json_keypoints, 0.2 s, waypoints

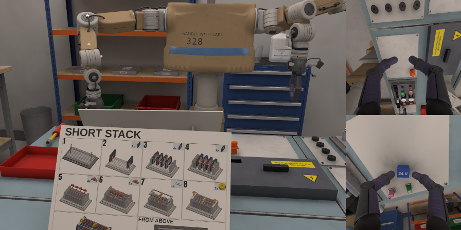R 325 -466 40, -1 0 -100, -34 -94 0, 38, tips 0 -27 146, 0 28 146. L 347 330 226, 0 0 -100, 100 0 0, 24, tips 0 20 146, 0 -20 146. Base. Camera 1551 25 537, -94 -12 -32, -13 99 1
{"right": {"points": [326.2, -465.8, 159.6, 335.2, -438.4, 39.5, 315.5, -493.3, 39.7], "thumb": [0.0, -27.5, 145.8], "index": [0.0, 27.5, 146.3]}, "left": {"points": [347.4, 330.4, 346.1, 369.4, 330.3, 226.1, 325.3, 330.5, 226.1], "thumb": [0.0, 20.3, 145.7], "index": [0.0, -20.4, 146.2]}, "base": [0.0, 0.0, 0.000]}

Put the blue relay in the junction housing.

{"right": {"points": [325.8, -465.7, 149.8, 335.5, -438.5, 29.6, 316.0, -493.9, 29.9], "thumb": [0.0, -27.9, 145.8], "index": [0.0, 27.3, 146.3]}, "left": {"points": [347.5, 330.5, 346.1, 369.6, 330.3, 226.1, 325.3, 330.5, 226.1], "thumb": [0.0, 20.4, 145.6], "index": [0.0, -20.5, 146.1]}, "base": [0.0, 0.1, 0.000]}
